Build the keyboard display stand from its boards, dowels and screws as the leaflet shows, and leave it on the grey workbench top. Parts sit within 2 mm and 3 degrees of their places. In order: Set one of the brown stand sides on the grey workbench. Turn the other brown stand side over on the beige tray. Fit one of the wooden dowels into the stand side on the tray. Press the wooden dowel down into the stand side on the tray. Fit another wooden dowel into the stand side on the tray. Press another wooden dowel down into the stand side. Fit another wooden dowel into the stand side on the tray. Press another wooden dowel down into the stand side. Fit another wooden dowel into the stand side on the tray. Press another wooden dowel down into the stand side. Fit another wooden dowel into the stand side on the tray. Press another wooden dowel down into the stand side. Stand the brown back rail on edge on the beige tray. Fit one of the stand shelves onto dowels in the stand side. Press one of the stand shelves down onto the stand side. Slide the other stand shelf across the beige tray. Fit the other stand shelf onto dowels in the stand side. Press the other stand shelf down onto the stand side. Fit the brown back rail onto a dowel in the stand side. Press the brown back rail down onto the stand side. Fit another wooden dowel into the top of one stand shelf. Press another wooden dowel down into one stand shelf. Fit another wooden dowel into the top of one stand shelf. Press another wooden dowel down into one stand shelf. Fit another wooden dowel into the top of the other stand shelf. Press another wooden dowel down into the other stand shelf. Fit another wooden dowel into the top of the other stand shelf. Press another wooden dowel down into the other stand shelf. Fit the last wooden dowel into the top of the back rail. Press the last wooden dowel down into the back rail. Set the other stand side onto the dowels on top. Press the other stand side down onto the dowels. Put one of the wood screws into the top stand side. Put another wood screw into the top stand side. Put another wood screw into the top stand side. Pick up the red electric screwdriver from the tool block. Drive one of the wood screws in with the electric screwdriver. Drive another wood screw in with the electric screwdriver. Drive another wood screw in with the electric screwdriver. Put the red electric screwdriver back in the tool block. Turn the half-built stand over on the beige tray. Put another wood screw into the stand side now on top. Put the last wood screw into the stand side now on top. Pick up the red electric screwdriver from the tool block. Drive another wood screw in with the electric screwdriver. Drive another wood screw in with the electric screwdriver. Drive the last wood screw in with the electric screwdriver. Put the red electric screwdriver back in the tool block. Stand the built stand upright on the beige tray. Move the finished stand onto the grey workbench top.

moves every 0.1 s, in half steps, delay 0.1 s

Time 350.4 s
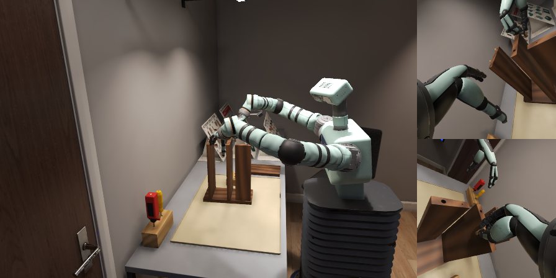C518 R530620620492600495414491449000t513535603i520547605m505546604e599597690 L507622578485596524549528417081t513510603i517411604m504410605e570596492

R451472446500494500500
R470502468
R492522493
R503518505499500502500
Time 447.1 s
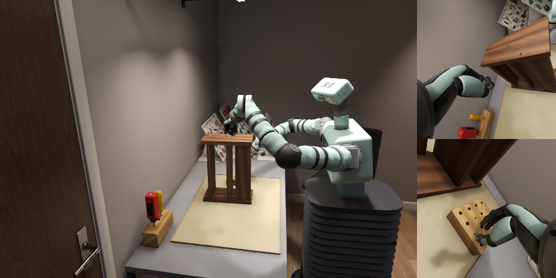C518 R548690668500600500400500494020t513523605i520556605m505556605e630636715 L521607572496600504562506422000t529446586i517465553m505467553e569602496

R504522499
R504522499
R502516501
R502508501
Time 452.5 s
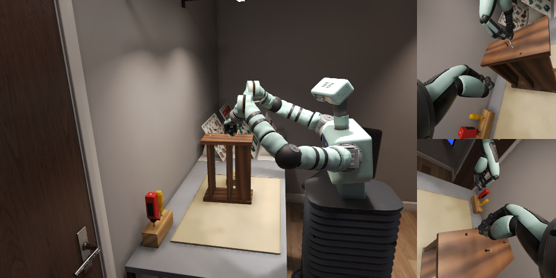C518 R534605604500600501416500445000t514538604i520543605m505543605e591592672 L521608571497600504562506422000t529446586i517465553m505467553e569602496

R505512506
hold
hold
hold
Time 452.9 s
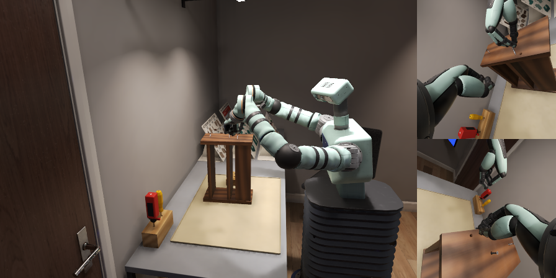C518 R534609603500600500417500445000t513538604i520544605m505543605e590594673 L521607572496600504562506422000t529446586i517465553m505467553e569602496

R505498504
R506500508
R507502510
R510502509
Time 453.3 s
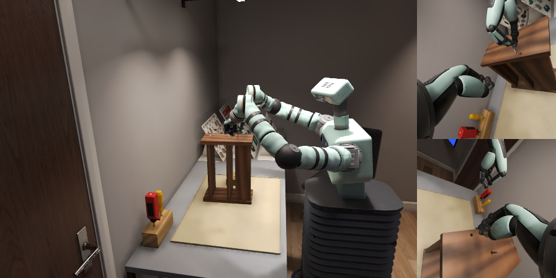C518 R534609604500600500417500445000t513538604i520544605m505543605e591595675 L521608571497600504562506422000t529446586i517465553m505467553e569602496

R508502509
R508502509
R508502507
R507502506
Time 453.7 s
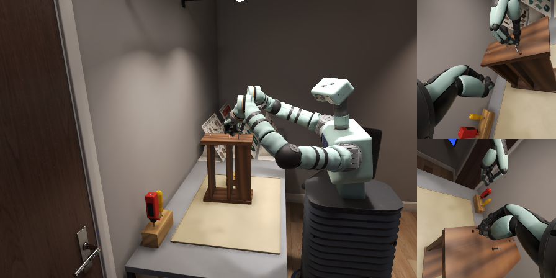C518 R535610606500600500417499445000t513538604i520544605m505543605e591595676 L521607571496600504562506422000t529446586i517465553m505467553e569602496

R505500506
hold
hold
hold
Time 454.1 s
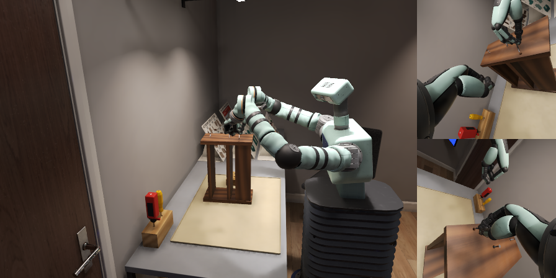C518 R536611606500600500417500445000t513538604i520544605m505543605e592596678 L521607571496600504562506422000t529446586i517465553m505467553e569602496

hold
hold
R505498504
hold
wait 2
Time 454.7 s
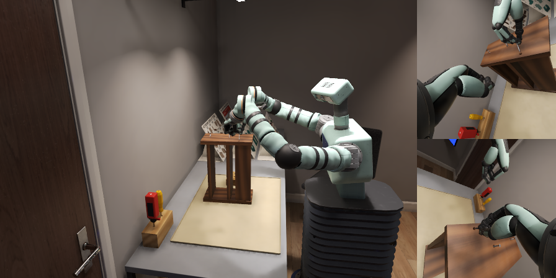C518 R536611607500600500417500445000t513538604i520544605m505543605e592596678 L521607571496600504562506422000t529446586i517465553m505467553e569602496

R502498501
R502500499
R504504499
R504506501
R502506501
R501506498
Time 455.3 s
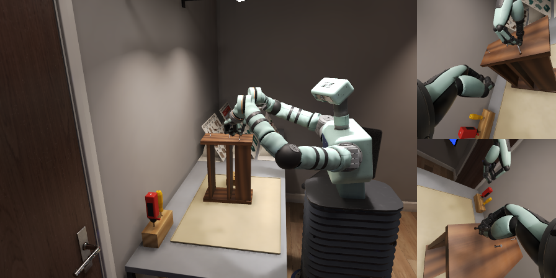C518 R536613606500600500417500445000t513538604i520544605m505543605e592597678 L521607571496600504562506422000t529446586i517465553m505467553e569602496

R499506496
R500506494
R499506496
R499506498500500500500
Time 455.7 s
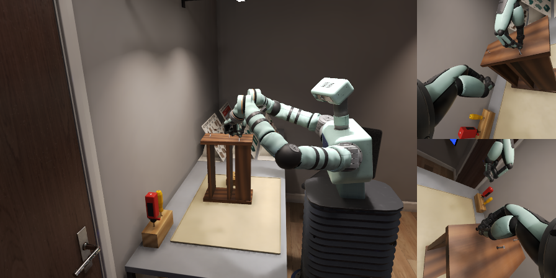C518 R536615605500600500417500445000t513538604i520544605m505543605e591598677 L521607571496600504562506422000t529446586i517465553m505467553e569602496

Rt500498500i500501500m500502500
Rt500490501i500507500m500508500
R504498501t499485501i501511500m500512500
Ri500510500m500511500
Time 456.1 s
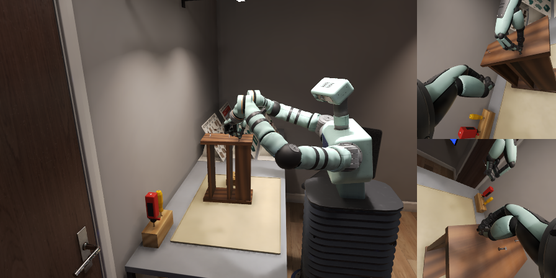C518 R535616605500600500417500445000t513536604i520546605m505545605e591598677 L521607571496600504562506422000t529446586i517465553m505467553e569602496

hold
hold
hold
hold
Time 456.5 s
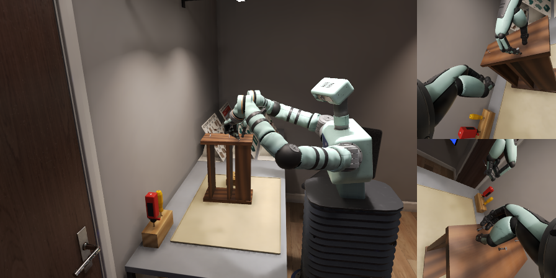C518 R535616605500600500417500445019t512524605i520555605m505556605e591598677 L521607571496600504562506422000t529446586i517465553m505467553e569602496

hold
R504496501
R504486501
R504476501
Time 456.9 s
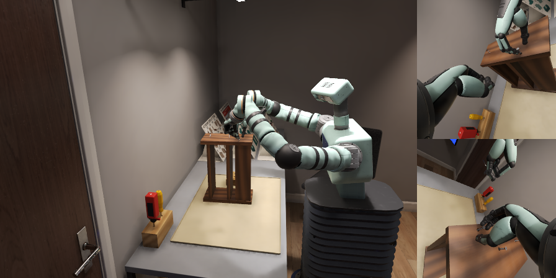C518 R535616605500600500417500445020t512523605i520555605m505556605e591598677 L521608571497600504562506422000t529446586i517465553m505467553e569602496

R502472499
R502474499
R504484501
hold
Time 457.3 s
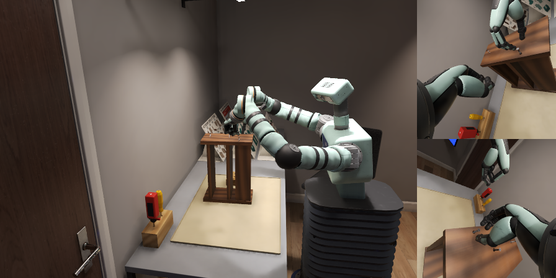C518 R535611605500600500417500445020t512523605i520556605m505556605e591595676 L521607571496600504562506422000t529446586i517465553m505467553e569602496

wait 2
Rt500496501i500505502m500502501
Rt500486502i500516502m500510502
Rt500475500i498526500m499522502
Rt501471498i497527497m499528500
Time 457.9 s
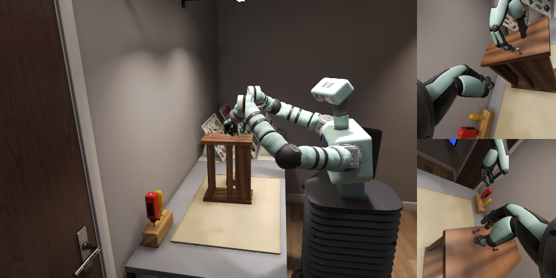C518 R535611605500600500417500445044t512511606i520571608m505566607e591595676 L521607571496600504562506422000t529446586i517465553m505467553e569602496

Rt501478497i498519497m498524498
Rm499514498
hold
hold
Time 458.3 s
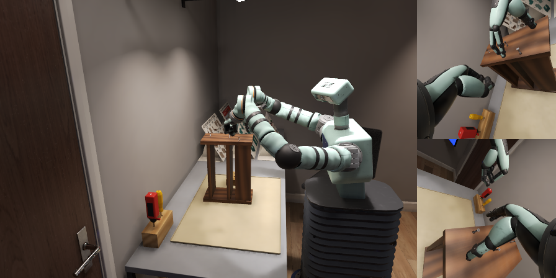C518 R535611605500600500417500445081t513490604i518589604m503589606e591595676 L521607571496600504562506422000t529446586i517465553m505467553e569602496

R487490515509494511500i500499500 L517498490
R472484532519486522500t500504501i500497501m500499500 L532498482
R469484535522484525500t500502501i500499501m500498500 L538496478
R469484535522486525500t500504501i500498500m500497500 L538496478
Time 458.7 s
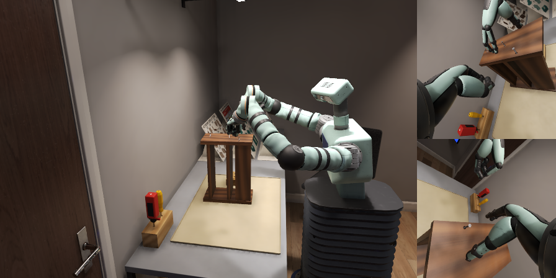C518 R529608610487599511422496438081t513492604i518585606m503589605e591596676 L526608568496600505562506422000t529446586i517465553m505467553e572601491

R467484534522486525500t500504501i500498500m500497500 L535496479
R467486536524486526500m500496500 L535496481
R469486537524486526500t500501500m500499500 L535498481
R469484537522486525500t500502501i500498500m500499500 L535498479
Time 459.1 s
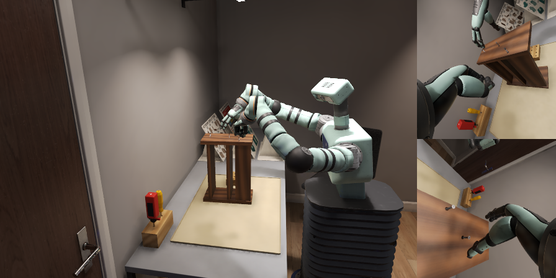C518 R521605618466591525431494428076t513495605i518583606m504585605e591598677 L534608563496600505562506422000t529446586i517465553m505467553e577601485

R469484537522486525500t500502500m500496500 L537496480
R469486537521486527500i500499500m500499500 L537496480
R469486537521486527500t500499499m500499500 L535496479
R469486537522486525500 L535498479
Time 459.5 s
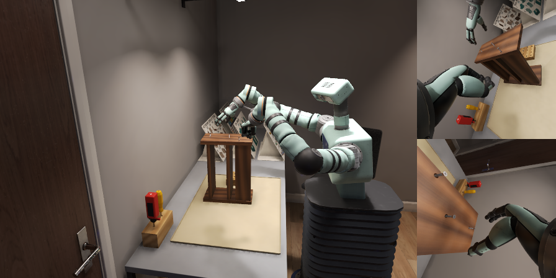C518 R513602625449579533439493421072t513497605i518581606m504583605e592600679 L540608559496600505562506422000t529446586i517465553m505467553e581600480

R469488537522486525500t500501500i500498500m500498500 L535498479
R469488537522484525500i500499500 L535496479
R469486537522484525500t500503501m500499500 L535496479
R469488535520488525500t500504500 L535496481
